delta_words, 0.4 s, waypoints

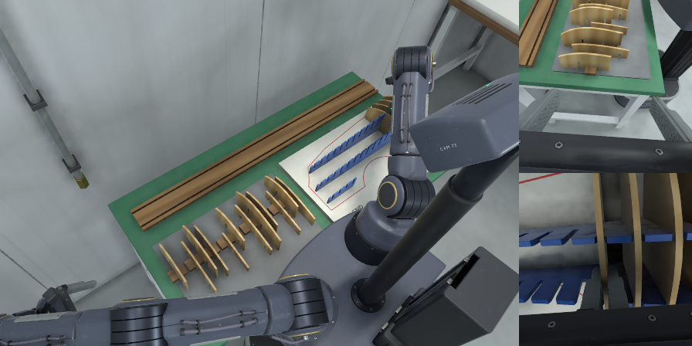R 566 1111 993, 1 100 -2, 79 0 61, 6. L -321 980 270, 61 64 46, 61 0 -79, 110. Base. Camera 1191, 5 83 56, 100 -5 0

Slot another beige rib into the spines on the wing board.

R up 1 away 1 tipaway 0 open 15 B500500500
